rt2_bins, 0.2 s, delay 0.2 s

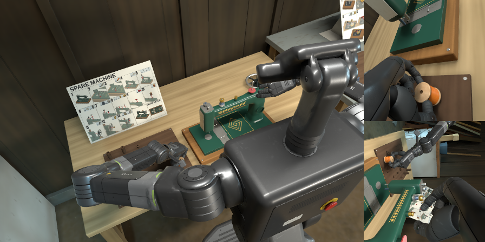R 399 -212 281, 66 32 -68, -27 95 18, 10, tips 15 29 124, 15 64 125, 6 43 75, -10 40 66, -22 39 59. L 393 166 30, 0 0 -100, -57 82 0, 17, tips 17 -24 107, 17 -67 108, 6 -45 63, -10 -41 57, -21 -41 52. Base. Camera -245 318 1036, 64 -18 -75, -36 -93 -8

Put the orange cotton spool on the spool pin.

0 128 128 128 128 128 128 228 128 128 128 128 128 128 128 128 128 128 128 128 128 128 128 128 128 136 128 128 128 251 128 128 128 128 128 128 128 128 128 128 128 128 128 128 128 128 128 128
